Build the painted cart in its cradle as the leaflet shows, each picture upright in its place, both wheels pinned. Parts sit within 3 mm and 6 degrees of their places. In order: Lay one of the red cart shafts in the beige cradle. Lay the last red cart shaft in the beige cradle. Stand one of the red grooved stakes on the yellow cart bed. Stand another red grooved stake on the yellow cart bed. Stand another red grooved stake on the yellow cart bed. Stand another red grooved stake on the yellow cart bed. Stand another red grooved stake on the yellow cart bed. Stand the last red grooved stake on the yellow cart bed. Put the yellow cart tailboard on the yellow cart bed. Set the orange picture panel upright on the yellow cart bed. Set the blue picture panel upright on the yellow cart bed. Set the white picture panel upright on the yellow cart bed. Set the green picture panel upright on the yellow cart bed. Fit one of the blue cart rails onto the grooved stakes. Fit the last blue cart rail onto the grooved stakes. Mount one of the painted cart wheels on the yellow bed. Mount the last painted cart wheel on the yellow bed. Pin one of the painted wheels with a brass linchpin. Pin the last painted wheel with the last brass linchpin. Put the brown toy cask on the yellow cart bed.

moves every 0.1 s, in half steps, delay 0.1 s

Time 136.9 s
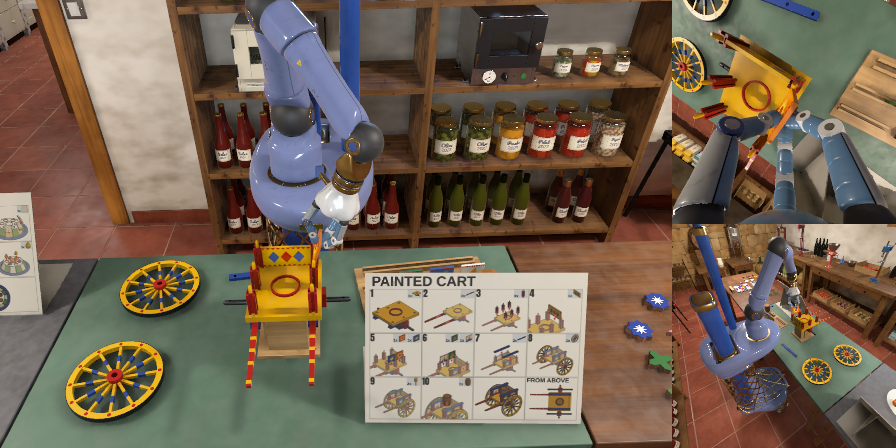C537 R487673465473596504596527500002t500488646i506505644m495504645e464566515

R480504498498496463500
R483506499499498468500
R488506500501498476500
R493504500501498487500
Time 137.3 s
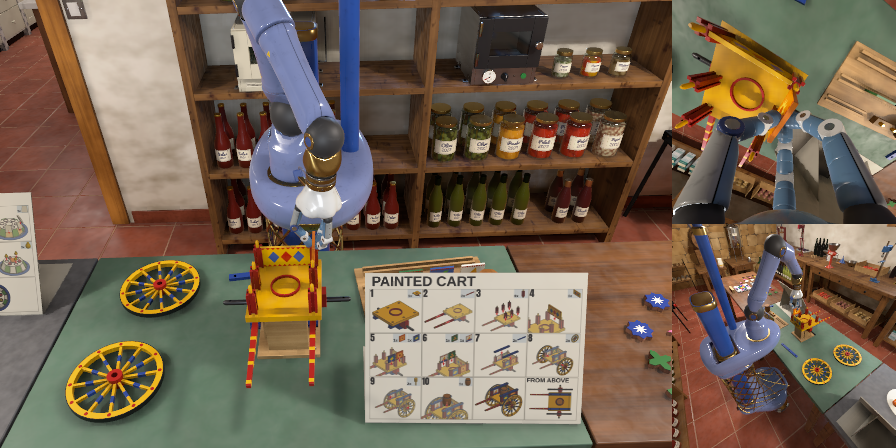C537 R484674465493600502600507502002t500488646i506505644m495504645e458564522

hold
hold
R499522498
R499544498
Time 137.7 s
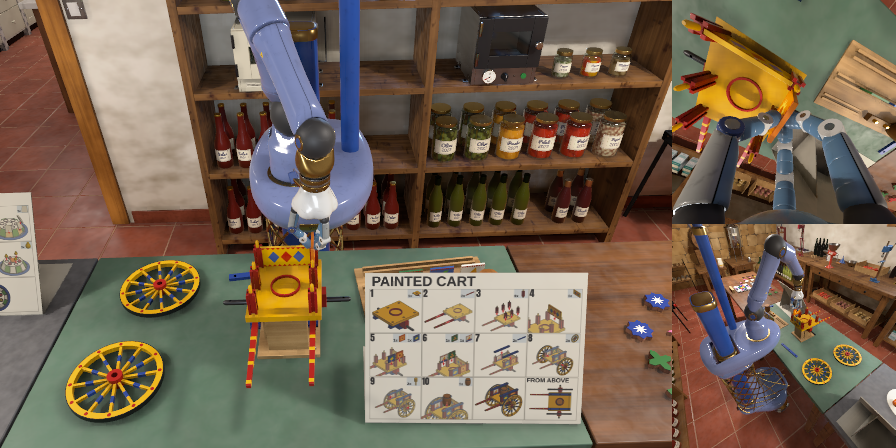C537 R484677465493600503600507502002t500488646i506505644m495504645e457565521

R500552500
R501544502499502498500
R501526502
R498508501500500500500
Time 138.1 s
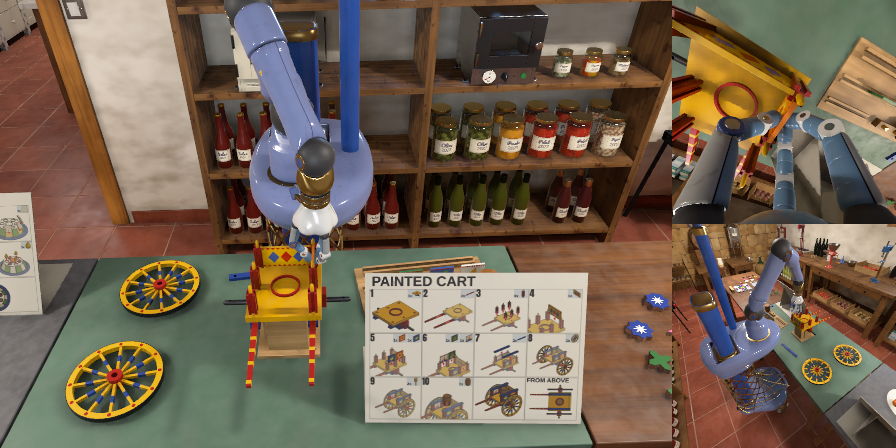C537 R484685465494600503600506501002t500488646i506505644m495504645e455568515

R498500501
hold
Rt500510495i490493493m511492492
Rt500504499i496498498m504497498
Rt500499500i501500500m499500500
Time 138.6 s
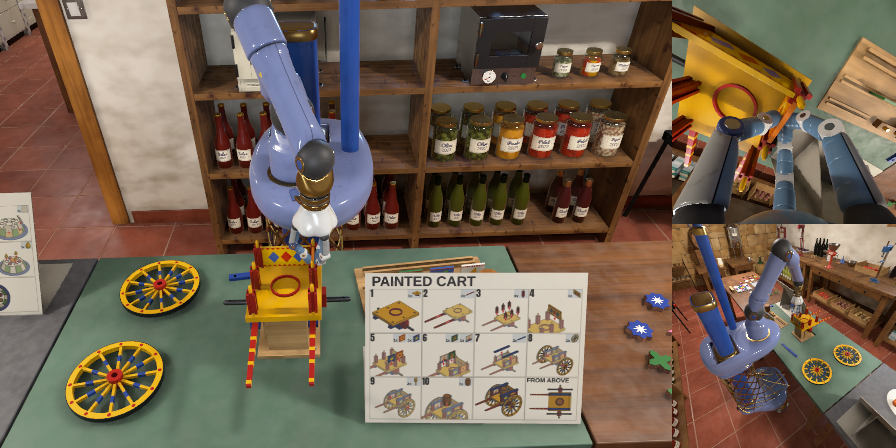C537 R484685465494600503600506501002t500487646i506505644m495504645e455568515

Rt500499500i501501500m499501500
Rt500498500i501501500m498501500
Rt500498499i502501499
Rt500494499i505503500m494503500
Rt500493500i508504501m491504501
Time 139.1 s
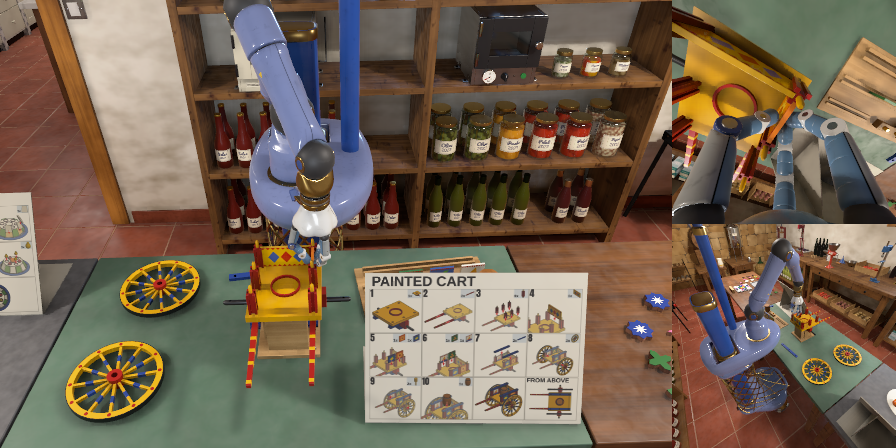C537 R484685466494600503600506501009t500483646i509507644m492506645e455568515

Rt500495501i508504502m491504501
Rt500499501m493503501
R503496501
R512480500500504500500i502500501
